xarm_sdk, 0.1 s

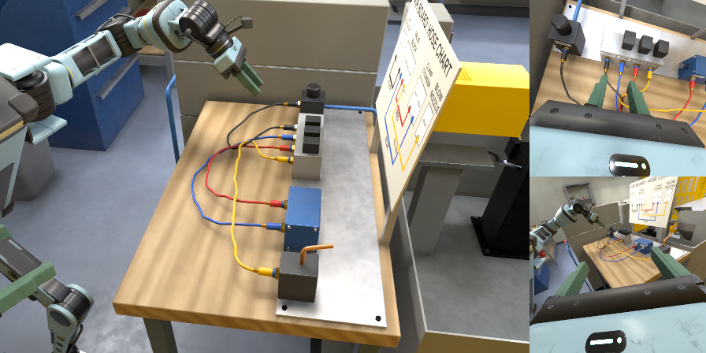R 471 -106 259, 22 97 -7, 97 -22 6, 110. L 493 579 186, 62 20 -76, 30 -95 -1, 35. Base. Camera 920 -319 700, -32 71 -63, 91 41 1
right.set_servo_cartesian([470.8, -105.7, 258.6, 137.2, -84.6, 120.0])
right.set_gripper_position(850)
left.set_servo_cartesian([493.2, 579.1, 186.3, -179.6, -40.4, 17.1])
left.set_gripper_position(274)
base.move(0.0, 0.0, 0.0)

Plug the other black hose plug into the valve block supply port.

right.set_servo_cartesian([470.9, -105.5, 258.6, 137.5, -84.6, 119.7])
left.set_servo_cartesian([491.7, 577.2, 188.8, -179.7, -40.2, 17.2])
